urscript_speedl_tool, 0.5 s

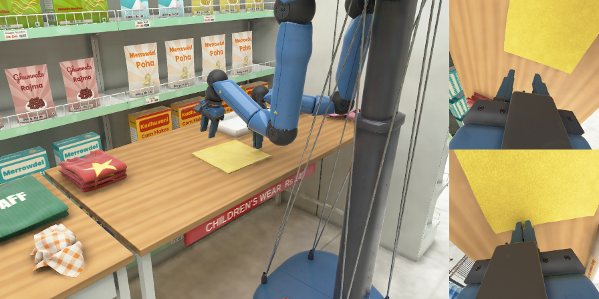R 134 616 1473, -2 100 3, -62 -4 78, 7. L -72 513 1370, -19 96 20, 65 28 -70, 40. Base. Camera 1454, -1 40 92, 100 1 0

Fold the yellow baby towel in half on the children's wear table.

speedl(in_tool([0.001, 0.065, -0.058, 0.09, 0.00, 0.00]), a=5) # right
rq_move(203) # right
speedl(in_tool([0.014, -0.077, 0.062, -0.30, 0.02, 0.07]), a=5) # left
rq_move(146) # left
set_base([0.000, 0.000, 0.000])
